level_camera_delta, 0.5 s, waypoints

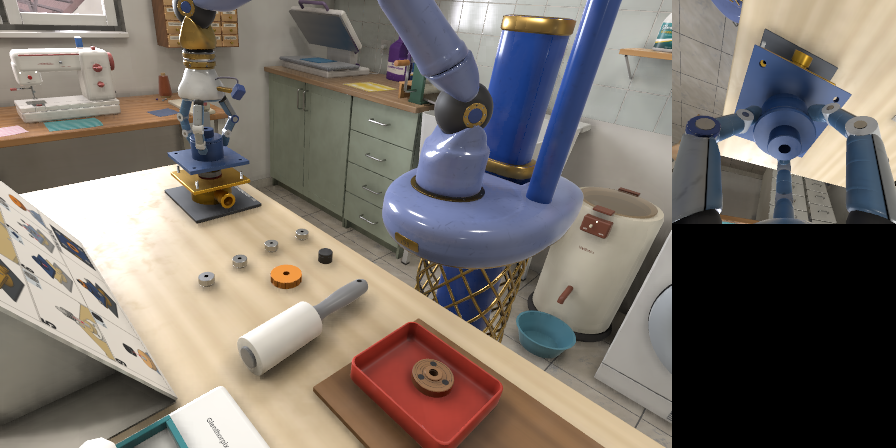R -255 275 831, 0 100 0, -83 0 -56, 57, tips 0 -36 146, 33 19 146, -31 18 146. Base. Camera 410, 3 48 88, 100 -6 0

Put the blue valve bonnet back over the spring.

R500510500500500500485t500526490i465480483m533482483 B500500500
